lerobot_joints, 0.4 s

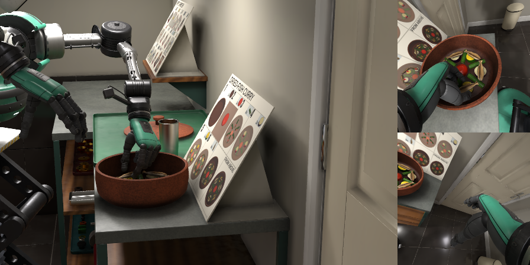R joints 73 128 -51 136 104 -55 17, 340 -400 247, 1 0 -100, 100 0 1, 96, tips 15 -12 123, 21 106 124, 4 106 125, -13 107 122, -28 104 102. L joints 100 36 -109 109 88 -40 35, 416 -32 46, -35 -13 -93, -69 70 16, 18, tips 16 -25 124, 15 -70 126, 7 -45 70, -10 -41 62, -21 -38 57. Torso joints 238. Base. Camera 736 -1566 582, -9 96 -27, 100 9 0
{"right_j1.pos": 72.7, "right_j2.pos": 127.9, "right_j3.pos": -51.2, "right_j4.pos": 136.1, "right_j5.pos": 103.6, "right_j6.pos": -55.4, "right_j7.pos": 16.7, "right_grip.pos": 100, "right_thumb_x.pos": 15.0, "right_thumb_y.pos": -12.1, "right_thumb_z.pos": 123.1, "right_index_x.pos": 21.1, "right_index_y.pos": 105.7, "right_index_z.pos": 124.2, "right_middle_x.pos": 4.0, "right_middle_y.pos": 106.3, "right_middle_z.pos": 125.3, "right_ring_x.pos": -12.5, "right_ring_y.pos": 106.7, "right_ring_z.pos": 121.6, "right_little_x.pos": -28.1, "right_little_y.pos": 104.4, "right_little_z.pos": 102.2, "left_j1.pos": 100.0, "left_j2.pos": 35.7, "left_j3.pos": -108.7, "left_j4.pos": 108.5, "left_j5.pos": 88.3, "left_j6.pos": -39.7, "left_j7.pos": 34.6, "left_grip.pos": 18, "left_thumb_x.pos": 15.5, "left_thumb_y.pos": -24.6, "left_thumb_z.pos": 124.1, "left_index_x.pos": 15.2, "left_index_y.pos": -69.6, "left_index_z.pos": 125.7, "left_middle_x.pos": 6.5, "left_middle_y.pos": -44.9, "left_middle_z.pos": 70.2, "left_ring_x.pos": -9.6, "left_ring_y.pos": -41.2, "left_ring_z.pos": 62.4, "left_little_x.pos": -20.9, "left_little_y.pos": -38.0, "left_little_z.pos": 57.2, "t1.pos": 237.6, "forward.pos": 0.0, "left.pos": 0.0, "turn_left.pos": 0.0}

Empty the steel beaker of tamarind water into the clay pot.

{"right_j1.pos": 72.8, "right_j2.pos": 127.9, "right_j3.pos": -51.2, "right_j4.pos": 136.1, "right_j5.pos": 103.6, "right_j6.pos": -55.5, "right_j7.pos": 16.8, "right_grip.pos": 100, "right_thumb_x.pos": 14.9, "right_thumb_y.pos": -12.0, "right_thumb_z.pos": 123.1, "right_index_x.pos": 21.1, "right_index_y.pos": 105.6, "right_index_z.pos": 124.3, "right_middle_x.pos": 3.9, "right_middle_y.pos": 106.3, "right_middle_z.pos": 125.3, "right_ring_x.pos": -12.6, "right_ring_y.pos": 106.7, "right_ring_z.pos": 121.6, "right_little_x.pos": -28.2, "right_little_y.pos": 104.3, "right_little_z.pos": 102.2, "left_j1.pos": 102.7, "left_j2.pos": 39.3, "left_j3.pos": -106.2, "left_j4.pos": 111.6, "left_j5.pos": 91.0, "left_j6.pos": -42.7, "left_j7.pos": 34.5, "left_grip.pos": 24, "left_thumb_x.pos": 15.5, "left_thumb_y.pos": -18.7, "left_thumb_z.pos": 124.1, "left_index_x.pos": 15.1, "left_index_y.pos": -74.9, "left_index_z.pos": 125.5, "left_middle_x.pos": 6.6, "left_middle_y.pos": -44.7, "left_middle_z.pos": 73.3, "left_ring_x.pos": -9.6, "left_ring_y.pos": -41.2, "left_ring_z.pos": 65.0, "left_little_x.pos": -21.0, "left_little_y.pos": -38.3, "left_little_z.pos": 58.5, "t1.pos": 237.6, "forward.pos": 0.0, "left.pos": 0.0, "turn_left.pos": 0.0}
